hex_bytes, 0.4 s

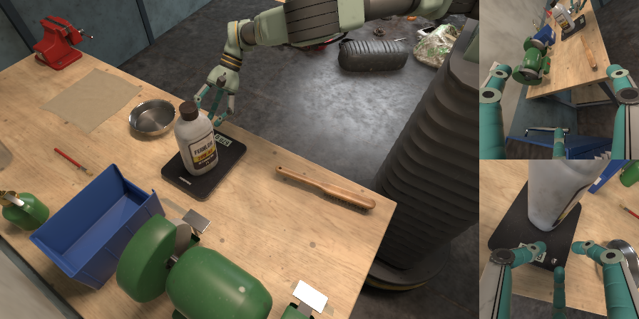R -113 613 611, -42 74 -52, -78 0 63, 44, tips 0 -30 147, 26 15 147, -25 15 147. L 491 433 225, -89 43 13, 24 21 95, 142, tips 0 82 147, 71 -41 147, -71 -41 147. Camera 707, -3 80 60, 100 4 0

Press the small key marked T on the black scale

73080F9A7800800800AF8800800800800800800800800800800800800800800800000800800800800800800800800800
